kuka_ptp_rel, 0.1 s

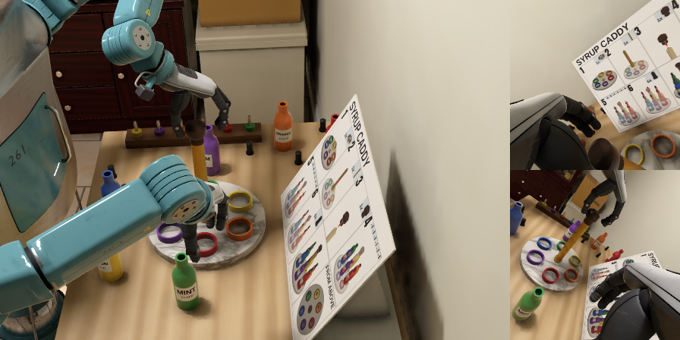R joints 92 43 -76 89 110 -72 -40, 510 -145 246, 0 0 -100, 11 99 0, 59, tips 15 10 124, 21 84 125, 4 84 125. L joints 133 23 -116 125 84 -87 132, 424 123 259, 0 -1 -100, -82 -57 1, 62, tips 15 -9 124, 24 -86 125, 7 -86 126. Torso joints 324. Base. Camera 789 -874 1026, -20 74 -64, 97 23 -4

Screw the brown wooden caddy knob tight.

R: GRIP(59.8)
L: PTP_REL {A1 -0.63, A2 -1.80, A3 0.13, A4 -2.96, A5 3.30, A6 -2.36, A7 4.24}
L: GRIP(62.5)
